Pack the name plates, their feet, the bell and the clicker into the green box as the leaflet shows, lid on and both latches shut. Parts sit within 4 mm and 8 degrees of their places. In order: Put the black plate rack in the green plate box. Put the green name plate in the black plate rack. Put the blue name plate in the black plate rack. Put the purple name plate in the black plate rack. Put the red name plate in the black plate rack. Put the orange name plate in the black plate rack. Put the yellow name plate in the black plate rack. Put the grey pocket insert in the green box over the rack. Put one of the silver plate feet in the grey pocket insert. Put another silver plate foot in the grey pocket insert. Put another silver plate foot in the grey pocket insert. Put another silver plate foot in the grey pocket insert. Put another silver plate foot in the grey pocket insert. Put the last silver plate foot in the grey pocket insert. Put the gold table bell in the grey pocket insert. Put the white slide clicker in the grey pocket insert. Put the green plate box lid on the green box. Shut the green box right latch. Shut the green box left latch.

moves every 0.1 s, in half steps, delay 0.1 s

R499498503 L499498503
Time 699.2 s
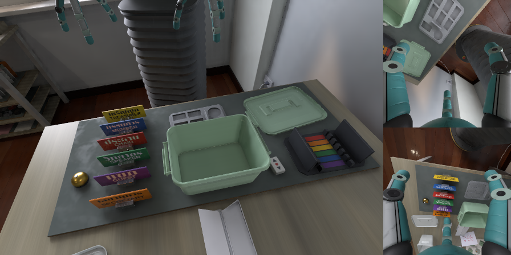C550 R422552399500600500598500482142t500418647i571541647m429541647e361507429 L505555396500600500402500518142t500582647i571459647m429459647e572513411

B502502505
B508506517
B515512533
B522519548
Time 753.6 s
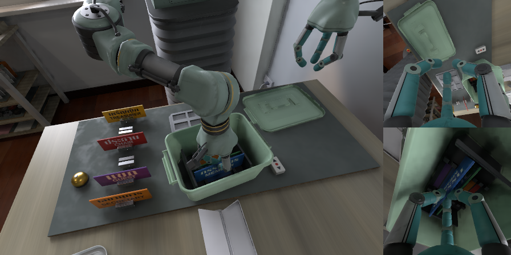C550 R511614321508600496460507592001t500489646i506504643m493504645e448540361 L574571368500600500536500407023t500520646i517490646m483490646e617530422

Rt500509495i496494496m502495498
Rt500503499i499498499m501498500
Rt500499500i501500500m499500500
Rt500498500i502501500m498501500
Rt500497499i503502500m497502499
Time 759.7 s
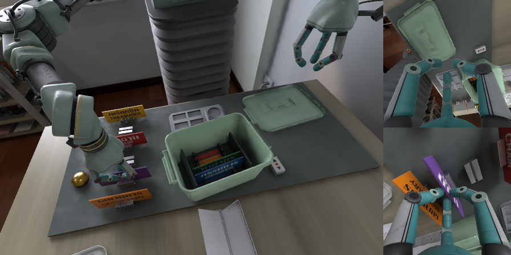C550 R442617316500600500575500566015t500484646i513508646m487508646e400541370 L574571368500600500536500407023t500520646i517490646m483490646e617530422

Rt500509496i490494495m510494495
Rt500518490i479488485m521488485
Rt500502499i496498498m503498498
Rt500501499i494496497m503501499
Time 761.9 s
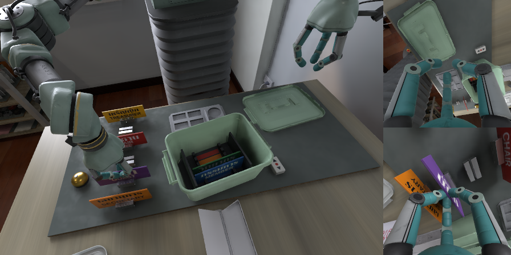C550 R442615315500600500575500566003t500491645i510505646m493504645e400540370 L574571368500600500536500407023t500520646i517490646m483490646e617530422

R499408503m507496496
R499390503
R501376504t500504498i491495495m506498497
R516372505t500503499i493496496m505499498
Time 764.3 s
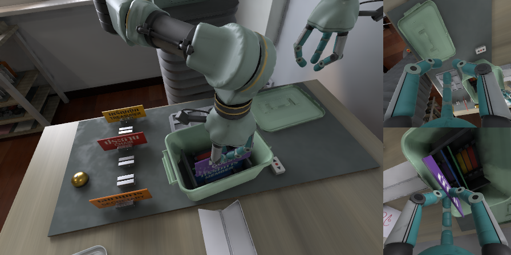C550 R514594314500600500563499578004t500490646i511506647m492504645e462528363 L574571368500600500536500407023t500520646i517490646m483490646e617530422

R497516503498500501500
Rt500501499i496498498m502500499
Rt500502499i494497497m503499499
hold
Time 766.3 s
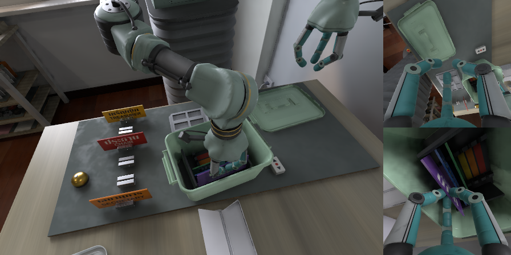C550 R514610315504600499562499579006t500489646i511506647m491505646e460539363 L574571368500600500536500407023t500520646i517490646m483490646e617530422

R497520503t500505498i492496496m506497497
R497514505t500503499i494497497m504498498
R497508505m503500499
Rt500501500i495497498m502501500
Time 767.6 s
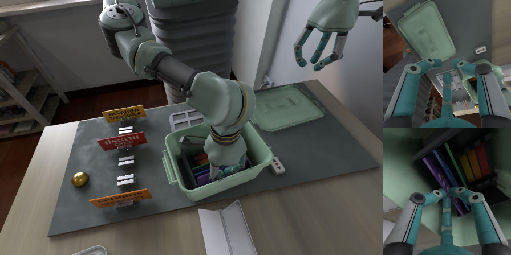C550 R514614315504600499562499579006t500489646i512507647m492504645e460542364 L574571368500600500536500407023t500520646i517490646m483490646e617530422

Rt500496500m496503501
hold
hold
hold
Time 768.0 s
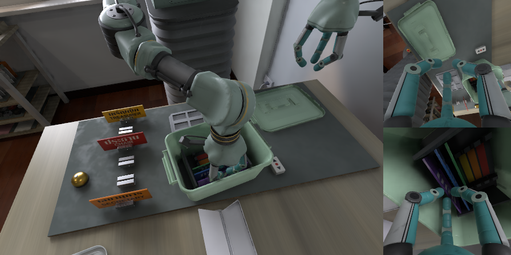C550 R514614315504600499562499579015t500484646i515508646m487507646e460542364 L574571368500600500536500407023t500520646i517490646m483490646e617530422

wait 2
R495498506
R494498506
hold
Ri500500501
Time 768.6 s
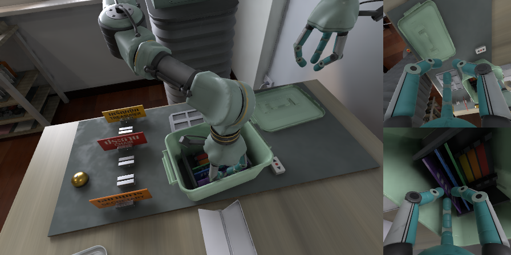C550 R514614315504600498562499579016t500484646i515508646m487507646e460542364 L574571368500600500536500407023t500520646i517490646m483490646e617530422

Ri501500501
hold
hold
R497488503t500493500i508504501m494504500
R497476503i509505501
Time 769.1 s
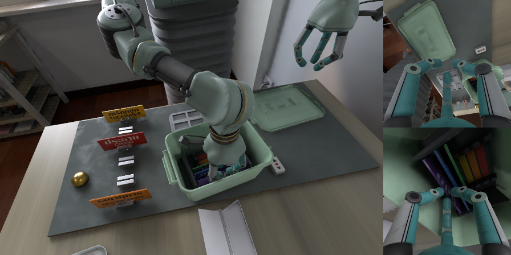C550 R513614315504600499562499579015t500484646i514508646m487507646e460542364 L574571368500600500536500407023t500520646i517490646m483490646e617530422

R497456503t500494501i509505501
R497438505i503502500
R495416506i499500499m498501500
R492400509
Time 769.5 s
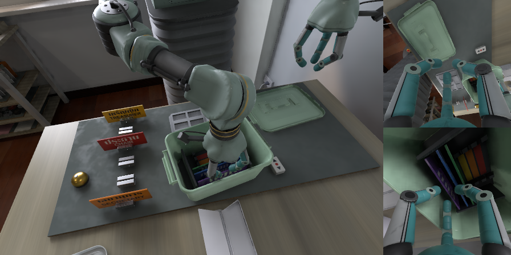C550 R513609315504600498562499578031t500477647i522513647m481511646e458539363 L574571368500600500536500407023t500520646i517490646m483490646e617530422

R470400518500492500500i498499500e455450489
R442414530500484500500i499499500
R412444542500474500500
R392470550501466502500
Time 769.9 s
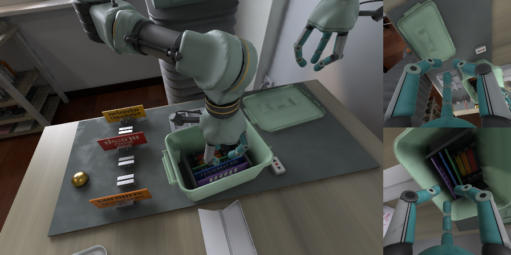C550 R510595317504600498559499580030t500477647i520512647m480511646e451530361 L574571368500600500536500407023t500520646i517490646m483490646e617530422

R381494556501462502500
R377504557503462501500
R377508557503462501500
R377506557503462501500
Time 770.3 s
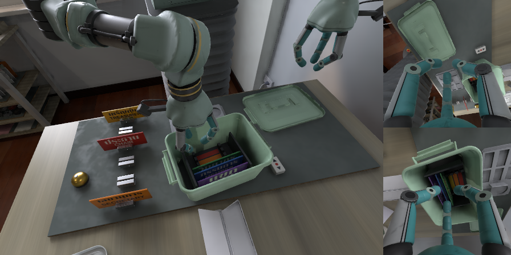C550 R493592324504600498543500590030t500477647i520512647m480511646e429528361 L574571368500600500536500407023t500520646i517490646m483490646e617530422

R378506559501462502500
R376506559501462502500
R376506559501462504500
R376504559501462504500
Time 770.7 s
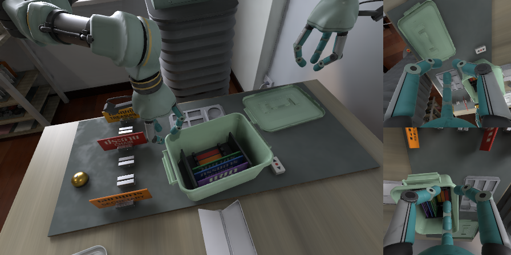C550 R473593333503600499524500597030t500477647i520512647m480511646e409528365 L574571368500600500536500407023t500520646i517490646m483490646e617530422

R376504559501460502500
R374504560501460502500
R376508559501460502500
R383518555501462502500
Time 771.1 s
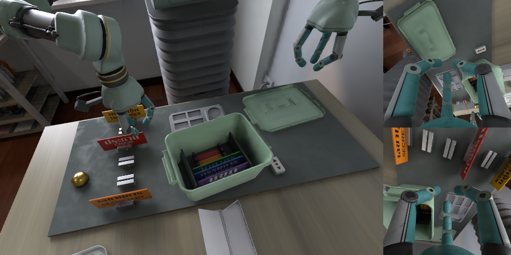C550 R453594341502600500502500600030t500477647i520512647m480511646e390526374 L574571368500600500536500407023t500520646i517490646m483490646e617530422

R403540547501468502500
R426562538501478502500
R455578524501488502500
R477584513
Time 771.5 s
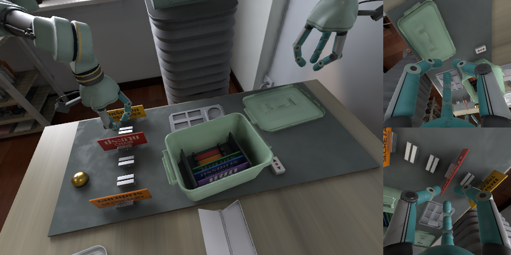C550 R437600349501600500484500599030t500477647i520512647m480511646e377528385 L574571368500600500536500407023t500520646i517490646m483490646e617530422

R493576504
R501566502
R503550501
R503536503
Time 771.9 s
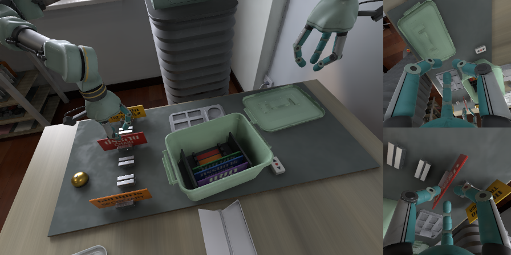C550 R434612350500600500482500598030t500477647i520512647m480511646e376534386 L574571368500600500536500407023t500520646i517490646m483490646e616530422

R501520504
R501508502
R501502502
hold
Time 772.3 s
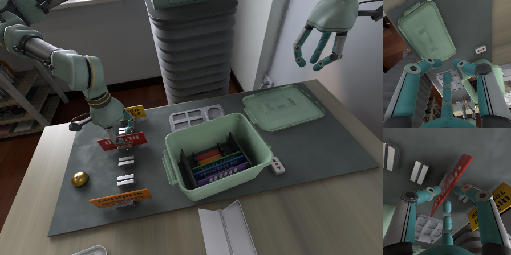C550 R434617350501600500482500598030t500477647i520512647m480511646e377536385 L574571368500600500536500407023t500520646i517490646m483490646e616530422

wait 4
R503496501
R504496501
hold
hold
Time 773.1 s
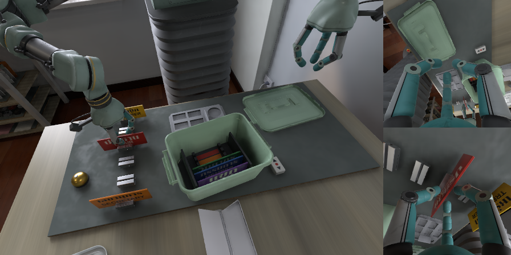C550 R434617350501600500482500598030t500477647i520512647m480511646e377536385 L574571368500600500536500407023t500520646i517490646m483490646e616530422

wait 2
Rt500509500i493496500m507496501
Rt500511500i490494500m510495501
Rt500502499i497498500m503498500
Rt500510496i488493494m512493494
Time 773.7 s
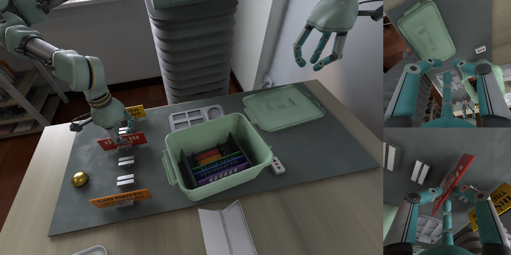C550 R434617350501600500482500598019t500483647i516509647m484509647e377536385 L574571368500600500536500407023t500520646i517490646m483490646e616530422

Rt500503500i497498500m503498500
Rt500510496i489494494m512493494
Rt500517490i480488486m520488485
Rt500523484i474484477m527484476
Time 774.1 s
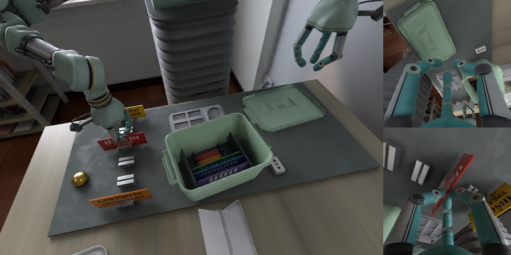C550 R434617350501600500482500598005t500488646i509506645m491506645e377536385 L574571368500600500536500407023t500520646i517490646m483490646e616530422

Rt500518488i481487485m519487484
Rt500517490i482488486m518488486
Rt500516491i483489487m518488487
hold
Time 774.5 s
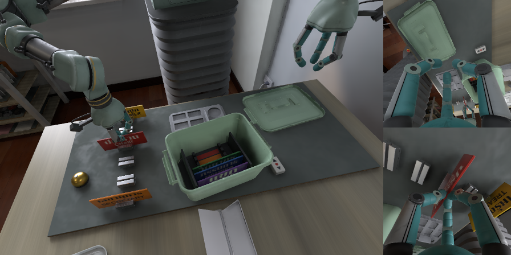C550 R434617350501600500482500598000t500490644i506505643m495505643e377536385 L574571368500600500536500407023t500520646i517490646m483490646e616530422

Rm517488487
Rt500515491i484489488m516489487
R501496502t500514492i485490490m515490489
R499488503i486491490m514490489
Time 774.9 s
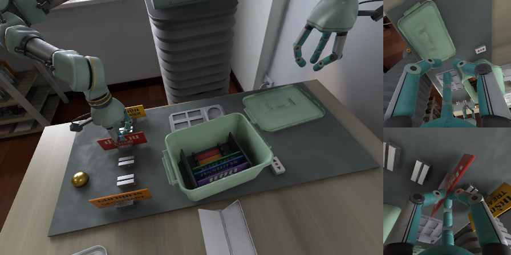C550 R434617350501600500482500598000t500490645i506505643m495505643e377536385 L574571368500600500536500407023t500520646i517490646m483490646e616530422

R499474503t500513493m514490490
R499452503i487491491m513491490
R501432502t500512493m513491491
R500408500i488492491
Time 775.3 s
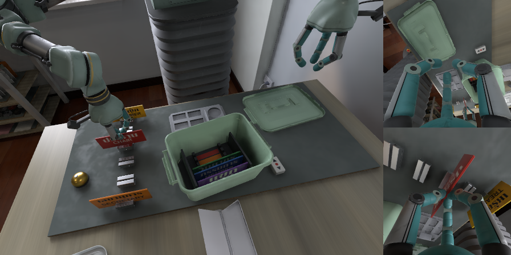C550 R434613350501600500482500598000t500490645i506504643m495504644e377535385 L574571368500600500536500407023t500520646i517490646m483490646e616530422

R502390499t500512494i488492492m512492492e496446501
R506374498
R516368497t500511494i489492492
R544382493500496500500i489493493m511492492
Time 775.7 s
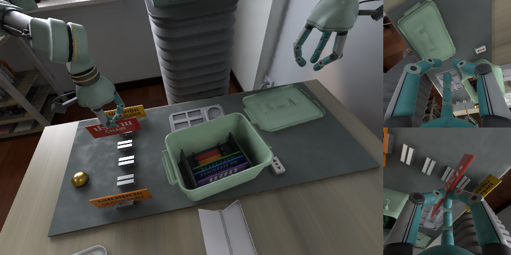C550 R435596349501600500482500598001t500490645i506505643m495505644e375527386 L574571368500600500536500407023t500520646i517490646m483490646e617529422

R578402488500492500500t500510494i490493493m510493493
R610432483501490502500t500510495i491494494
R630462481501490502500t500509495m509493494
R638482478500490500500
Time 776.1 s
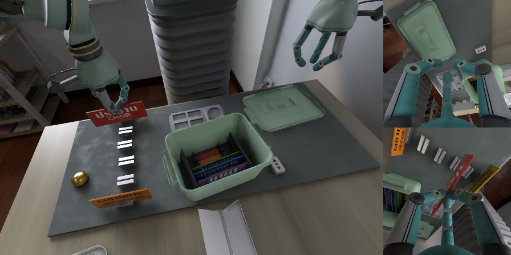C550 R446582347500600500478500598001t500489645i506505643m495505644e381520381 L574571368500600500536500407023t500520646i517490646m483490646e617529422

R640494480500490500500e620492427
R636498481500490500500
R637498483500490500500
R639494482499490498500m509494494
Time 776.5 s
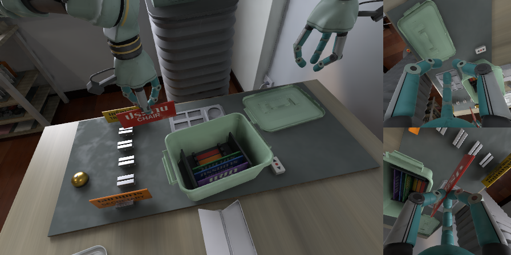C550 R468581344500600500473500596001t500489645i506505643m494504644e400518369 L574572368500600500536500407023t500520646i517490646m483490646e617530422

R639494482499490498500
R640500484499488498500
R634510486500488500500
R614534488
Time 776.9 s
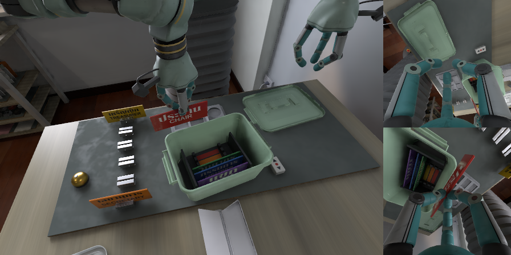C550 R490581341500600501467499594001t500489645i506505643m494505644e420518362 L574571368500600500536500407023t500520646i517490646m483490646e617530422

R587556490497494499500
R550572493
R524574495497498499500
R506562498
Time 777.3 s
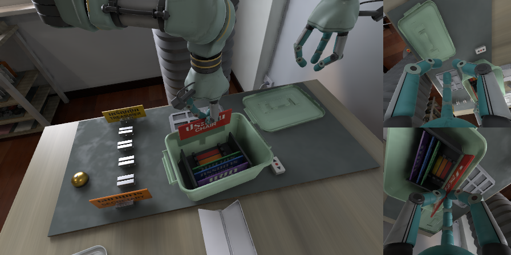C550 R504590339500600500464500593001t500489645i506505643m494505644e436522360 L574571368500600500536500407023t500520646i517490646m483490646e617530422

R498546501
R499526503
hold
hold
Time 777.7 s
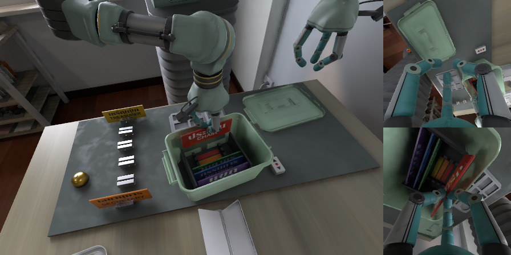C550 R505597339500600500464500593001t500489645i506505643m494505644e438528360 L574571368500600500536500407023t500520646i517490646m483490646e617530422

hold
R497498503
hold
R498500501
R502504499
R504512499
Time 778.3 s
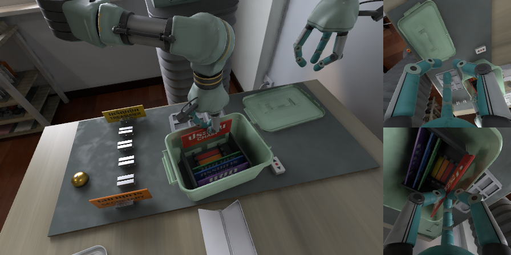C550 R505598339500600500464500593001t500489645i506505643m494505644e438528360 L574571368500600500536500407023t500520646i517490646m483490646e617530422

R504524501499500503500
R503534503
R503544503
R501548502
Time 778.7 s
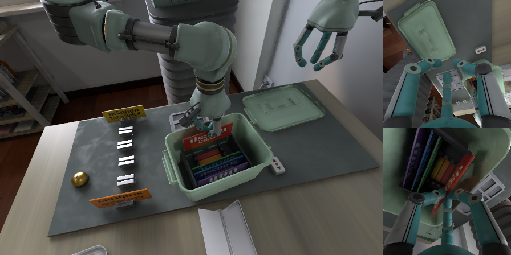C550 R506602339499600500464500593001t500489645i506505643m494505644e439530360 L574571368500600500536500407023t500520646i517490646m483490646e617530422

R499552503
R497548503
R497540503
R497532503
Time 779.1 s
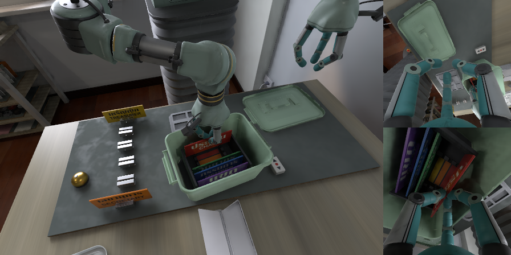C550 R506610339499600500464500593001t500489645i506505643m494505644e441536361 L574571368500600500536500407023t500520646i517490646m483490646e617530422

R497526503
R497522503
R497520503
R499514503
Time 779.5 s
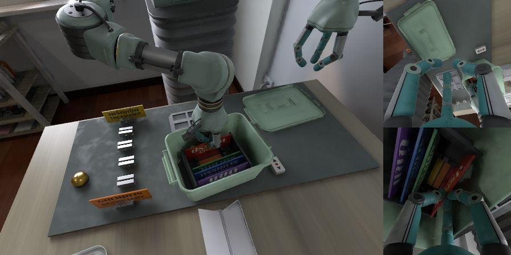C550 R506615339499600500464500593001t500489645i506505643m494505644e441539361 L574571368500600500536500407023t500520646i517490646m483490646e617530422

R499508503
hold
hold
hold
hold
